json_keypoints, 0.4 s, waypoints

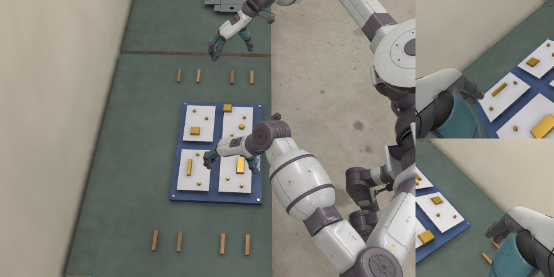R 706 -294 1035, 0 0 -100, 94 33 -1, 119, tips 21 -14 151, 30 130 154, 5 131 155. L 684 208 1018, 0 1 -100, -98 19 0, 119, tips 21 14 152, 30 -130 154, 6 -131 154. Base. Camera 653 1089 2342, 7 -60 -80, -100 -7 -4
{"right": {"points": [706.4, -293.8, 1155.4, 640.4, -317.4, 1035.8, 771.4, -271.2, 1035.0], "thumb": [21.0, -13.9, 151.4], "index": [29.8, 129.5, 153.6], "middle": [5.4, 130.5, 154.9]}, "left": {"points": [684.4, 207.3, 1138.4, 615.8, 221.3, 1018.7, 752.2, 194.7, 1018.0], "thumb": [21.3, 14.0, 151.7], "index": [30.2, -129.8, 153.5], "middle": [6.0, -130.8, 154.5]}, "base": [0.0, 0.0, 0.000]}

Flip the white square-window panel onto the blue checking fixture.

{"right": {"points": [707.2, -294.5, 1154.9, 641.1, -318.2, 1035.4, 772.2, -272.1, 1034.4], "thumb": [21.1, -13.9, 151.3], "index": [29.8, 128.8, 153.8], "middle": [5.5, 130.1, 154.4]}, "left": {"points": [677.1, 225.5, 1141.2, 607.4, 240.3, 1022.3, 743.3, 211.6, 1020.2], "thumb": [21.3, 14.1, 152.0], "index": [30.2, -129.8, 153.7], "middle": [6.1, -131.5, 154.5]}, "base": [0.0, 0.1, 0.000]}
